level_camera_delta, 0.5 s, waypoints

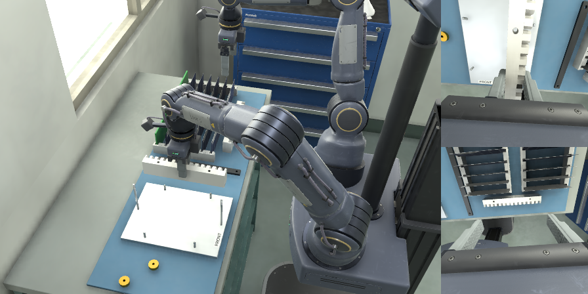R 31 781 1228, 0 100 0, 22 0 98, 110. L -91 883 866, 0 100 0, 23 0 97, 28. Base. Camera 1058, 0 68 73, 100 0 0

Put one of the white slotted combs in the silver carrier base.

R500500500500500500500 L465525387500500500472 B500500500
